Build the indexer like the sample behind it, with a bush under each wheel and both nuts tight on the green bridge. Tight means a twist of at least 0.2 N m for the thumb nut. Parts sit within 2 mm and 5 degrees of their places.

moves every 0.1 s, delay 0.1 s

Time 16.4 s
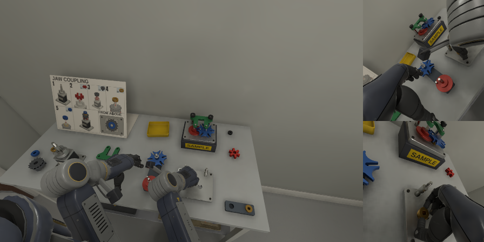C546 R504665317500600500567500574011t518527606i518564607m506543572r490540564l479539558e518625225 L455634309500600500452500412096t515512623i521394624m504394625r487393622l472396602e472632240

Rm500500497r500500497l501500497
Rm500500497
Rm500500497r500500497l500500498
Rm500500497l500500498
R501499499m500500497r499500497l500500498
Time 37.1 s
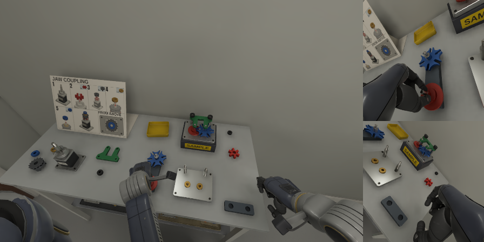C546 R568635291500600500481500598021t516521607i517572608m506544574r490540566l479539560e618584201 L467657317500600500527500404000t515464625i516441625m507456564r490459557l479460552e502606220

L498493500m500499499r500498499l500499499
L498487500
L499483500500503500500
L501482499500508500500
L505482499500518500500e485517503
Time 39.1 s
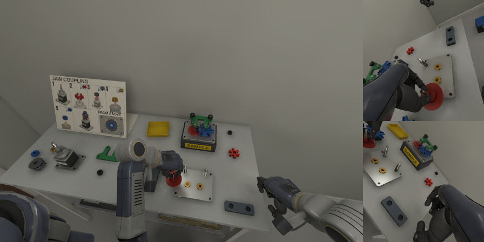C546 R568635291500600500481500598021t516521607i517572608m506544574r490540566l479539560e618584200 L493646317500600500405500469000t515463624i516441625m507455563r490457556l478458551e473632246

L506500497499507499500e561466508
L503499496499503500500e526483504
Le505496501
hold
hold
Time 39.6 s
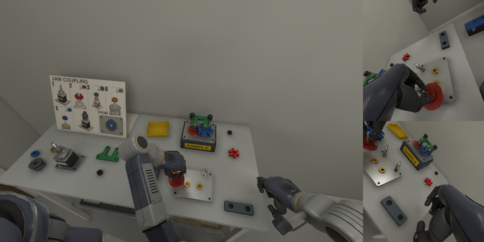C546 R568635291500600500481500598021t516521607i517572608m506544574r490540566l479539560e618584200 L495646316501600500403501478000t515463624i516441625m507455563r490457556l478458551e495620249

L499500500
hold
L499499499
L501495494
L504490488
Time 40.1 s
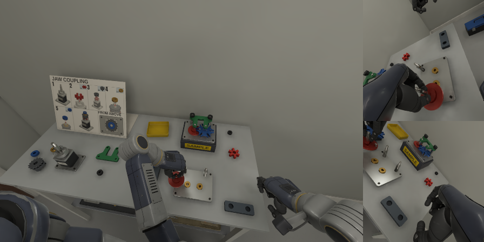C546 R568635291500600500481500598021t516521607i517572608m506544574r490540566l479539560e618584200 L495646316500600500403500477000t515463624i516441625m507455563r490457556l478458551e495620249

L508484482500500501500
L512480478
L512480478
L509484482
L504490489
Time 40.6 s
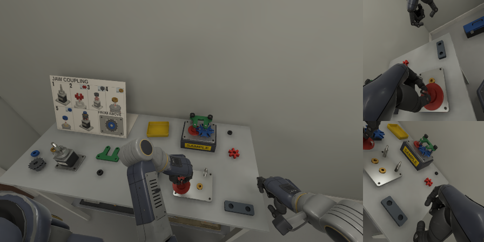C546 R568635291500600500481500598021t516521607i517572608m506544574r490540566l479539560e618584201 L501637306499600500403499477000t515463624i516441625m507455563r490457556l478458551e497618242

hold
L499499499
hold
hold
L499500499
L499501499
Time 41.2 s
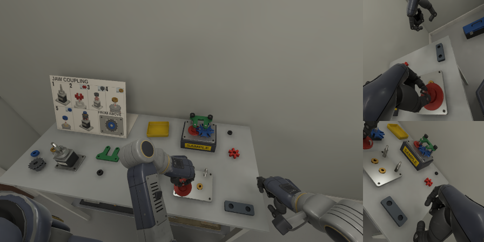C546 R568635291500600500481500598021t516521607i517572608m506544574r490540566l479539560e618584200 L502635304499600500403499477000t515463624i516441625m507455563r490457556l478458551e497618239

L498503498e494504497
L497505498501499500500e487509495
L496506498e481513495
L495507498500499500500e476515496
L495508498e471517496
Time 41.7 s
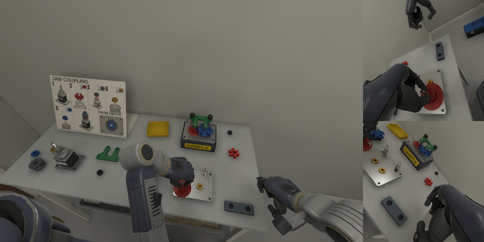C546 R568635291500600500481500598021t516521607i517572608m506544574r490540566l479539560e618584200 L501637304499600500403499477000t515463624i516441625m507455563r490457556l478458551e492621238

L495509499500499499500e466518497
L494508499500498499500e461518499
L494506500e457517501
L495504500e454515505
L496503501e452512509
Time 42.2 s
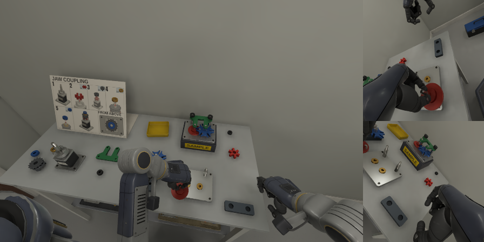C546 R568635291500600500481500598021t516521607i517572608m506544574r490540566l479539560e618584201 L499642304500600500403500474000t515463624i516441625m507455563r490457556l478458551e473631237

L497501501e451509513
L498498501e451506517
L499496501e453502520
L500495501e456498523
L503492501500501499500e460495527
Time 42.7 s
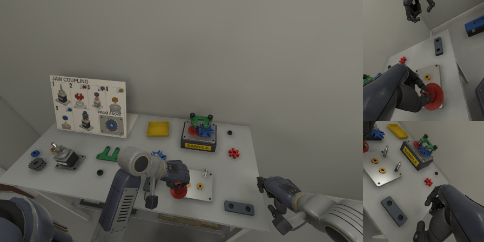C546 R568635291500600500481500598021t516521607i517572608m506544574r490540566l479539560e618584200 L498642305499600500403499474000t515463624i516441625m507455563r490457556l478458551e446635245

L502492500500501500500e464493527
L503491499e469491527
L504491498500501499500e474490525
L504491498e479490523
L503492498500501499500e484490520
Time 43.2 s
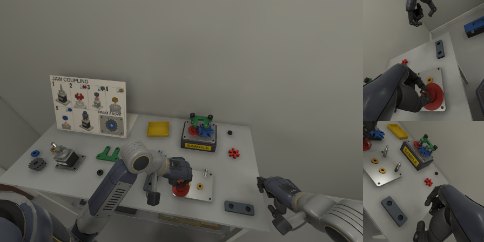C546 R568635291500600500481500598021t516521607i517572608m506544574r490540566l479539560e618584200 L500638305500600500403500476000t515463624i516441625m507455563r490457556l478458551e428631259

L503493498500501500500e489491516
L502495499e492493512
L501497499e495496507
Le498499503
hold
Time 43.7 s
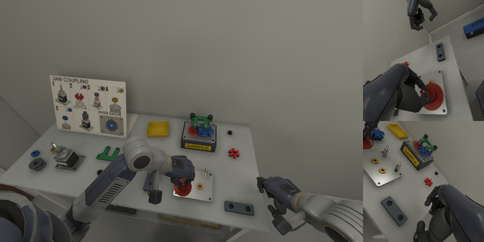C546 R568635291500600500481500598021t516521607i517572608m506544574r490540566l479539560e618584200 L502635305500600500403500477000t515463624i516441625m507455563r490457556l478458551e422627267

L499499499
Lt500489496i502511496
L499499499500501500500
L501504504500504500500
L504510510500508499500
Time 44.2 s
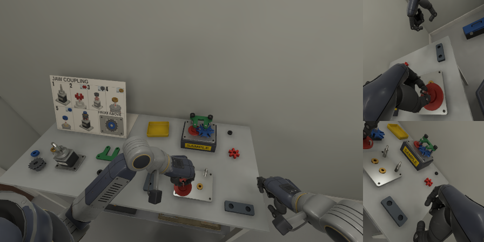C546 R568635291500600500481500598021t516521607i517572608m506544574r490540566l479539560e618584200 L502635305500600500402500478000t514463624i516441625m507455563r490457556l478458551e422626268

L506515514500516499500
L507517515500525499500
L507517516500530499500
L506517515500530499500
L505517511500526498500t503489497
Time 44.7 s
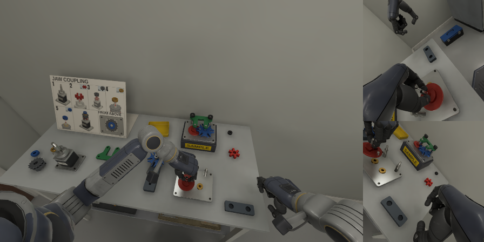C546 R568635291500600500481500598021t516521607i517572608m506544574r490540566l479539560e618584200 L506644313500600499402500519000t514463624i516441625m507455563r490457556l478458551e421621280

L503517507500520498500
L501512503501512499500
hold
hold
hold
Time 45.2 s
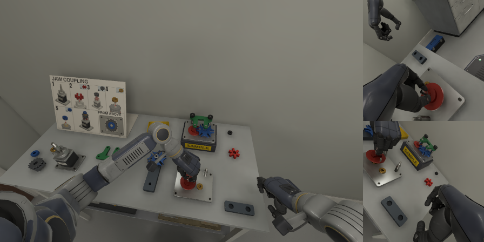C546 R568635291500600500481500598021t516521607i517572608m506544574r490540566l479539560e618584200 L507650316502600499410502543000t515464624i516441625m507455563r490457556l478458551e423617288

hold
L499501499500499501500
L499502498501498502500
L499503498502498501500
L499504499
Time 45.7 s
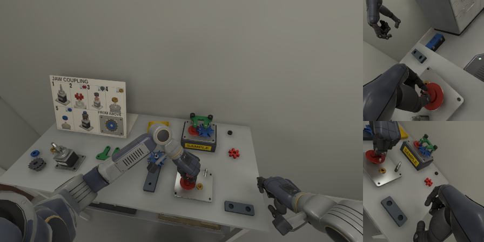C546 R568635291500600500481500598021t516521607i517572608m506544574r490540566l479539560e618584200 L507651316500600500409500541000t515464624i516441625m507455563r490457556l478458551e423617288

L499505499500500500500
L499505499
L500504499
L500504499
L499505499
